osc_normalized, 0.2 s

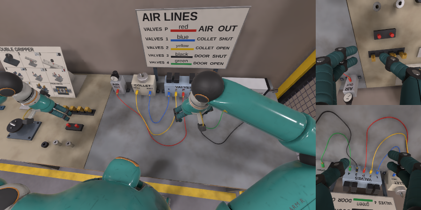R 381 -219 223, 20 6 -98, -27 96 0, 69, tips 0 -44 145, 12 43 147, -12 43 147. L 348 320 201, 10 -1 -99, 16 99 0, 40, tips 0 29 145, 12 -28 147, -12 -28 146. Base. Camera 106 -171 732, 51 14 -85, 13 -99 -8

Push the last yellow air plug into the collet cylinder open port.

done
